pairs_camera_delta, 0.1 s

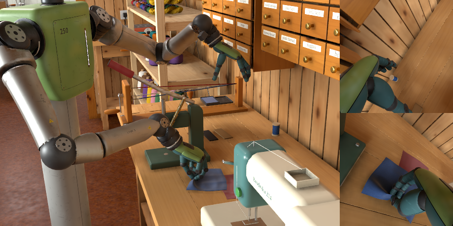R 78 209 1369, 5 94 33, 100 -6 2, 0, tips 16 44 121, 23 56 123, 7 56 123, -10 40 58, -21 40 52. L 224 -129 1535, 4 94 33, -96 -5 26, 96, tips 15 12 123, 21 -106 124, 4 -106 125, -13 -107 122, -28 -104 102. Camera 663, -4 -94 -33

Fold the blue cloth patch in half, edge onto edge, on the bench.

R: position x=+2 y=+5 z=+1 rotation rx=-0.1 ry=+0.0 rz=+0.4 thumb thumb_x=+1 thumb_y=+11 thumb_z=-4 index index_x=-1 index_y=-5 index_z=-2 middle middle_x=-1 middle_y=-4 middle_z=-2 ring ring_x=+0 ring_y=+0 ring_z=+0 little little_x=+0 little_y=+0 little_z=-1 | L: position x=+1 y=+0 z=+0
